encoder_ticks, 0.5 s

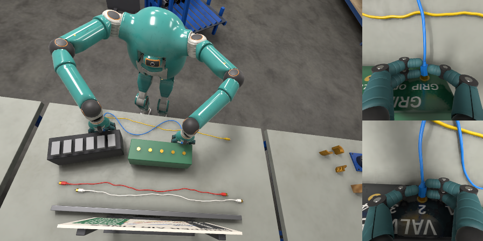R joints 115 48 -90 73 103 -79 -69, 606 -128 40, 3 1 -100, -47 88 0, 11, tips 0 -15 128, 12 13 129, -12 13 130. L joints 119 67 -102 83 110 -77 -50, 570 272 46, -3 0 -100, -7 100 0, 8, tips 0 16 129, 12 -8 130, -12 -10 130. Torso joints 417. Base. Camera 899 176 924, -46 7 -88, -17 97 17
3360,2597,1020,2883,3215,1151,1258,11,0,-15,128,12,13,129,-12,13,130,3403,2814,891,2993,3295,1177,1483,8,0,16,129,12,-8,130,-12,-10,130,417,0,0,2048

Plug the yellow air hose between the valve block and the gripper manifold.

3381,2607,1007,2890,3235,1146,1285,23,0,-22,130,12,19,130,-12,19,131,3419,2824,895,3002,3301,1160,1499,23,0,21,130,12,-20,131,-12,-19,131,417,0,0,2048
